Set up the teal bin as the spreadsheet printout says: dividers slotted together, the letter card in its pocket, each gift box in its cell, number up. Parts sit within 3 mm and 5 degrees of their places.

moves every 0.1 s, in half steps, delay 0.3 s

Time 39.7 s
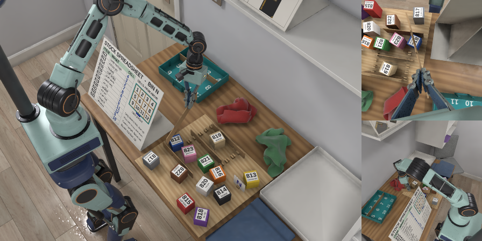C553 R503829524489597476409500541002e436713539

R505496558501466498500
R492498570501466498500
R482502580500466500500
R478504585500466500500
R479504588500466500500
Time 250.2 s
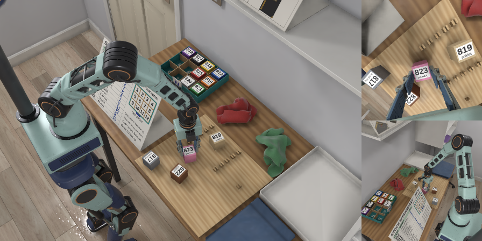C553 R500846477500600500597500526048e455703458

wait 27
R500492500
R498482499
R498470499
R500462500
R502454501
R502448501
R503444502e467476494
R506444509499502502500
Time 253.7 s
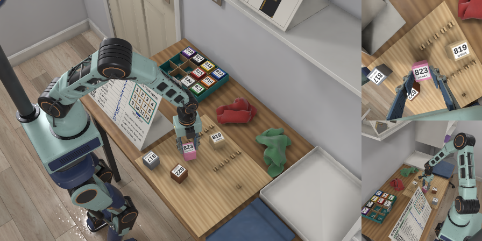C553 R499839477500600500597500526048e450698458

R511452525499508502500
R517462544500512500500
R523478561500518500500
R528492571500522500500
R527500576500522500500
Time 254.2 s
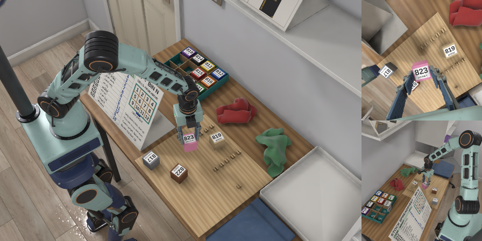C553 R501825480500600499597500522048e443692460

R527500579501524498500
R527498579501524498500
R529498580500522500500
R526498580500522500500
R521500581501524498500
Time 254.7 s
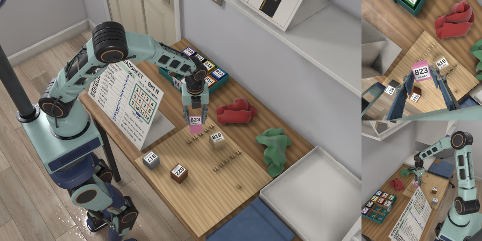C553 R508823500500600499600500501048e450696472

R508500582501524498500
R496502581501524498500
R485502580501522498500
R474502577501522498500
R470502577500522500500e497504542
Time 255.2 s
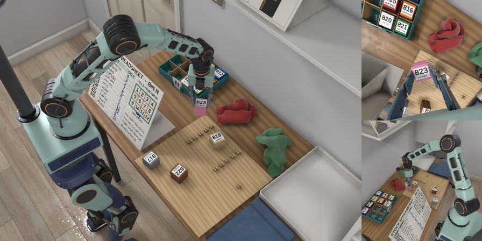C553 R513823523500600499598500479048e455700485

R471502575500520500500
R470502577500520500500
R467500577502520501500
R467500577502522501500
R469500574500522500500
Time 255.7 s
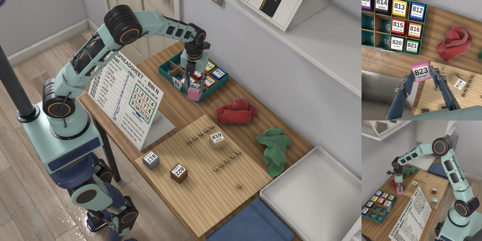C553 R506824544500600499591499459048e454701498

R467500577501520498500
R466502579501520498500
R470504577500522500500
R470506577500522500500
R472508573502518501500
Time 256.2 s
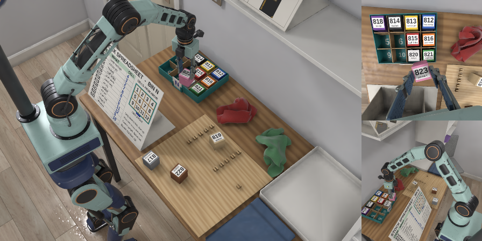C553 R497824565500600499581500442048e451704511

R477512563503516500500
R483526544501512498500
R490538525501506498500
R496540509
R498534503
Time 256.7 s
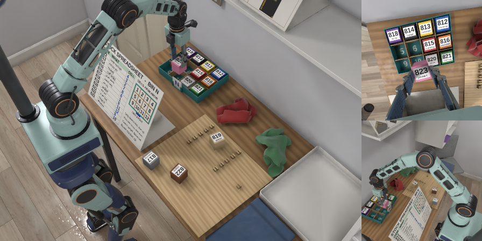C553 R489826584500600500569500428048e448710524

R499526502500500500500
R500518500
R500510500
hold
hold
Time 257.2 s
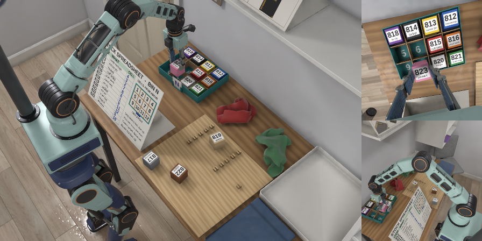C553 R488836586500600500568500427048e450714527

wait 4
R501502498
R501506498
R500510497
R501510498
R501510498
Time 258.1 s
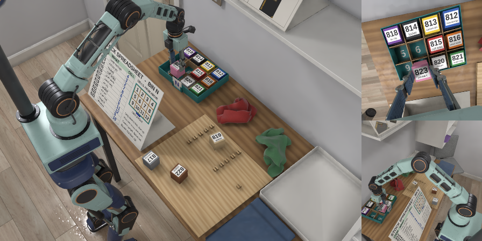C553 R488837586500600500568500427048e450715527

R500510500
R500510500500502500500
R500510500
R500510500
R498510499
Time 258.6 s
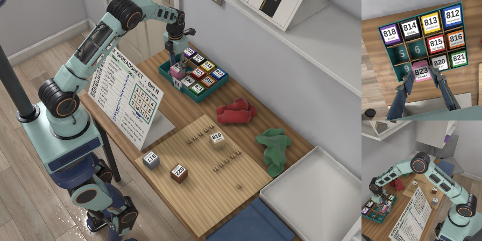C553 R488840586500600500568500427048e451716528

R498510499
R498510499
R500510500
R500512500
R500512500
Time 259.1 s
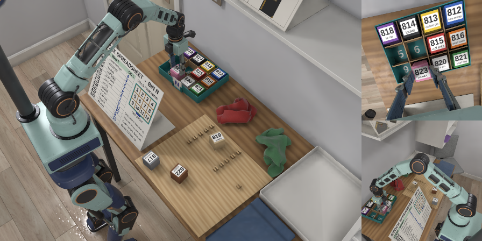C553 R488843586500600500568500426048e451718528

R500510500
R500510500
R500510500e510508497
R500510500
R501510498
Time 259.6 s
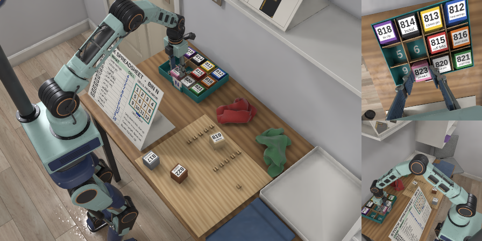C553 R488846586500600500568500426048e452719529

R500510500
R500510500
R500500500
hold
hold
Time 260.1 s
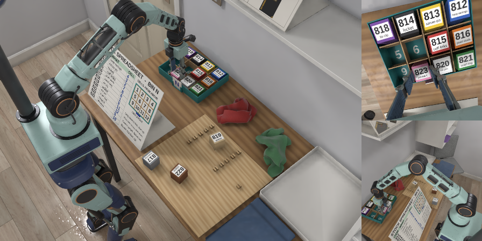C553 R488848585500600500568500426048e453721529

hold
hold
hold
R500500500500500500515
R499500502500500500505
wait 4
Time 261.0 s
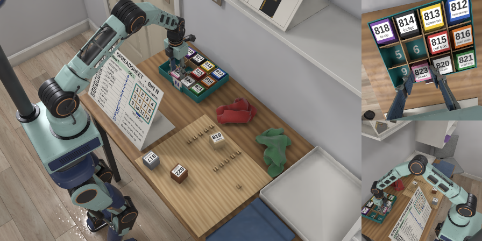C553 R488848586500600500568500426048e453721529

hold
hold
R500490500
R500476500
R501460498
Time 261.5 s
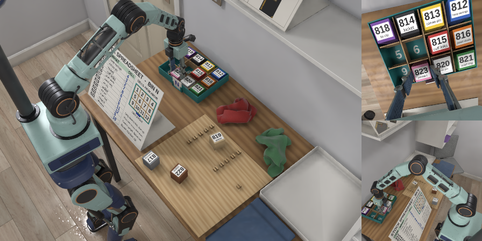C553 R488848586500600500568500426053e453721529

R502448494
R509444477
R519448457
R533466433499502502500
R542484417499504502500
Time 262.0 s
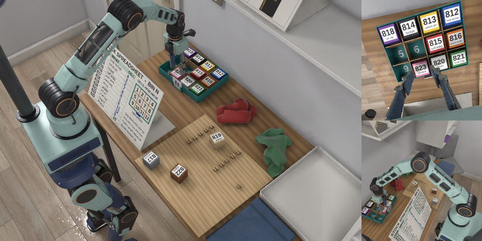C553 R489837584500600500568500426053e451714525

R547494411
R545494409500502500500
R542496410500502500500
R542498410500504500500
R544498408
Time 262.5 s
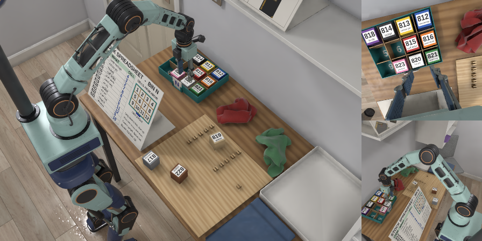C553 R500831562500600500566500425053e454707511

R541496409497502500500
R539496408497504500500
R535496410500506500500e511496447
R523494406500514500500
R509494401500522500500
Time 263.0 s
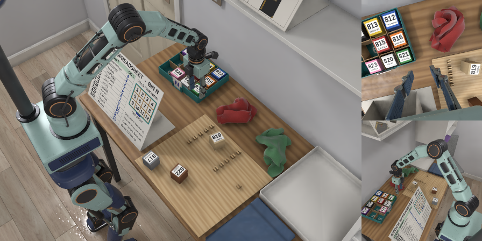C553 R511831537500600499564500423053e457704498

R495498410500530500500
R486504423500534500500
R485502428497534500500
R484498430497534500500
R485498428500536500500
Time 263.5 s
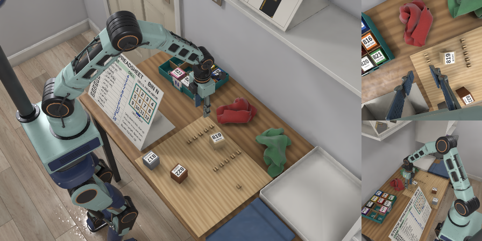C553 R513830512500600500545500411053e455700486

R484500427500536500500
R485500425500534500500
R482500426499536502500
R478500430499536502500
R472500436500534500500
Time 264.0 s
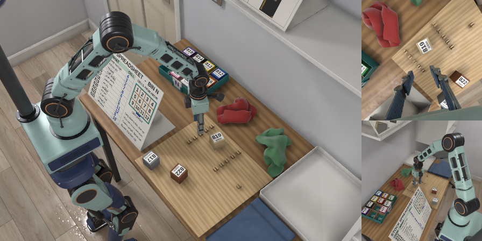C553 R508830492500600500513500401053e451695479

R461500448500534500500
R449500458497534500500
R431502473497536500500
R421504483500536500500
R415506488500534500500
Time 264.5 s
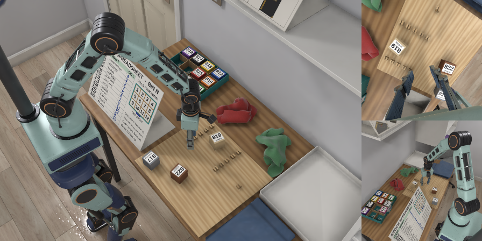C553 R499830476500600500480500402053e445691475

R414506490499534502500
R413504491499536502500
R417502489500534500500
R421502490502532501500
R433506491500530503500
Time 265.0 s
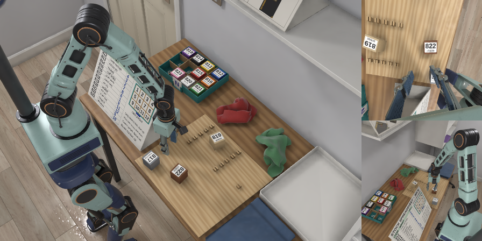C553 R476831473500600500448500415053e434684477

R453522493499520502500
R475536497499510502500
R490536500
R497524500
R499512502500500500500
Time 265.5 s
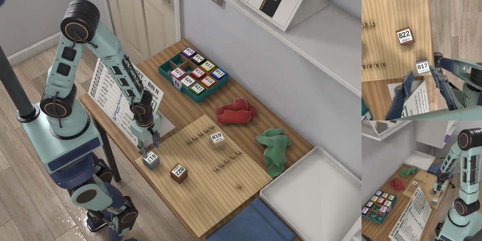C553 R461836471500600500430500428053e432683476

hold
hold
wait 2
R502508501500500500513
R502518501
R500522500
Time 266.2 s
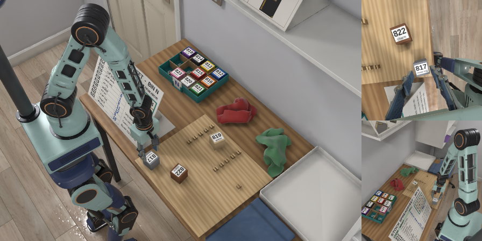C553 R460839471499600500430499428053e436685476

R499520502
R499518502
R500516500
R501512498
R498510499
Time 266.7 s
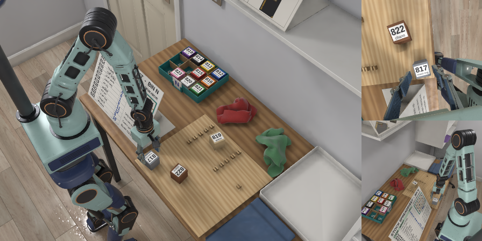C553 R460844471499600500430499429066e442689475

hold
hold
hold
R500500500500502500478
hold
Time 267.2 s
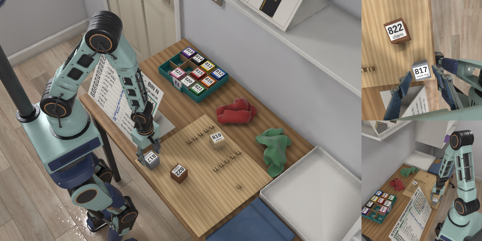C553 R460847471499600500430499429066e444690474

hold
hold
hold
hold
hold
hold
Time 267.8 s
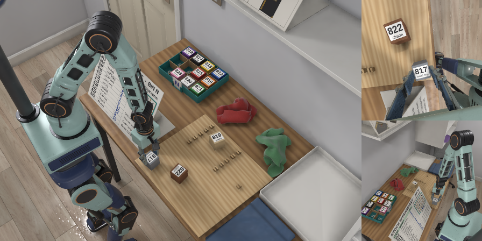C553 R460847471499600500429499429048e444690474

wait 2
R500492500
R500482500
R500470500
R503460500500498500500
R514454498500494500500
R528452498500490500500
R547454499502484501500
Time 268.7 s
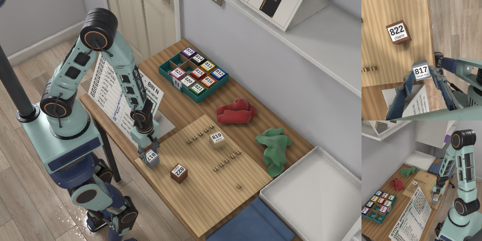C553 R460842471500600500430500429048e437686476

R563456501502478501500e485492494
R571464504500474500500
R577470506500472500500
R577478509500470500500
R575484509500470500500
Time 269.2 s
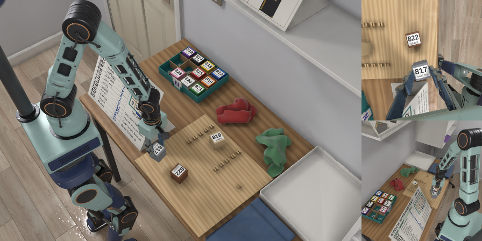C553 R472829471499600500441500419048e431682476

R572488512500470497500
R567492516500470497500
R565494519501468498500
R561492521500468500500
R552494530500470500500
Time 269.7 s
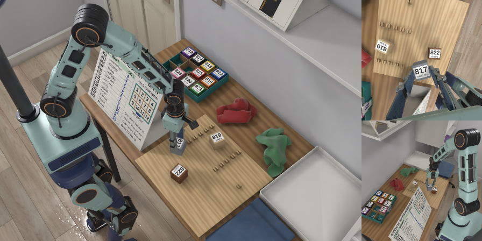C553 R492824474499600500466499406048e438686476

R541496542501470498500
R529498553501470498500e515510506
R520498558500470497500
R515500562500470497500
R512500565500468500500
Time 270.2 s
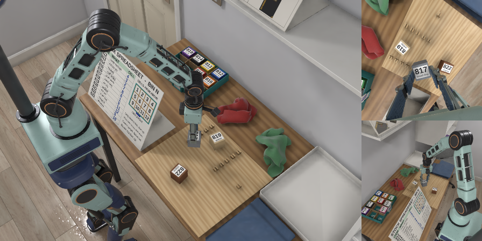C553 R506822482499600500495500400048e445691477

R512500563500468500500
R513500564502468501500
R515502562503470500500
R515502562501470498500
R515502565500470500500
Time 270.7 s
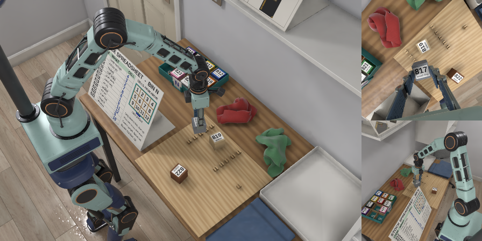C553 R510822499500600499525499403048e449694482

R515502568500470500500
R515502568500470500500
R512502575501472498500
R503502581501478498500
R497502584501486498500
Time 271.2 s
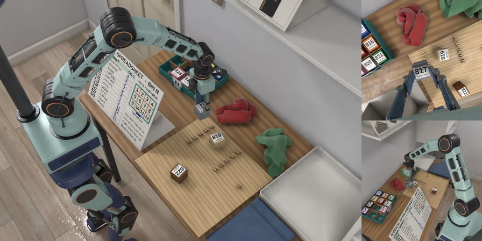C553 R514823517499600499551500414048e454699488

R488500582500492500500
R482498583
R482500583501498498500
R482502583
R482502580500498500500e502520538
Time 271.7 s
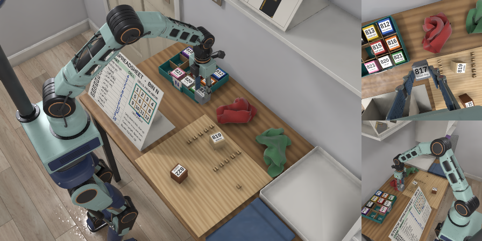C553 R514823539500600499564500423048e455703499

R481504582
R482502580501498498500
R481502582
R482500580501498498500
R482502576
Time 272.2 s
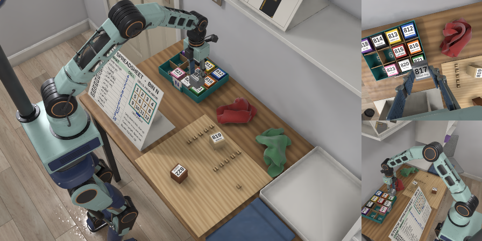C553 R509824562500600499565499424048e455708511

R481502578502498501500
R481502578502496501500
R482506576
R484512567501498498500
R489524546
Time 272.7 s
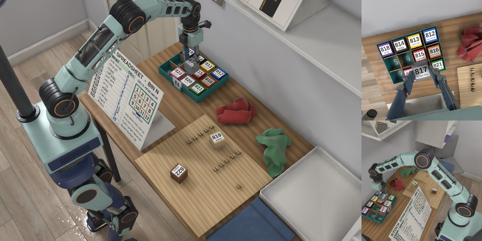C553 R503824583500600499567500425048e454716524

R494536525
R500540510
R501536506
R500526503
R500518500
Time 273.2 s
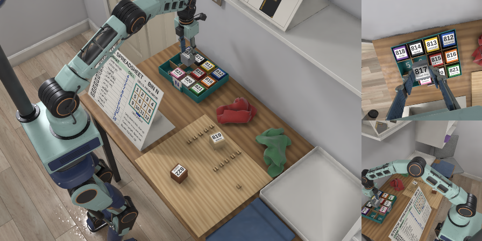C553 R500830597500600500568500426048e453725532

R501508498
hold
hold
R500500500
hold
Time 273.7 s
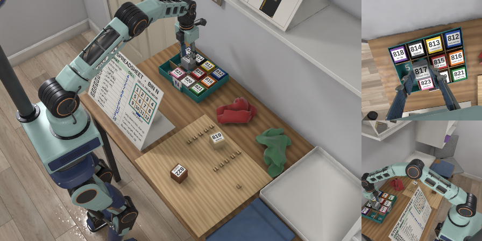C553 R500836597500600500568500426048e454727533

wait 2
R500502500
R500506500
R500510500
R499512502
R499512502
R500512500
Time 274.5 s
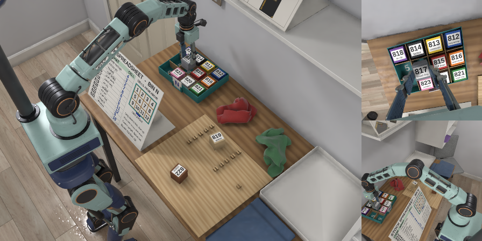C553 R500837597500600500568500426048e454728533

R498512499
R500510500
R500510500
R502510501
R500510500
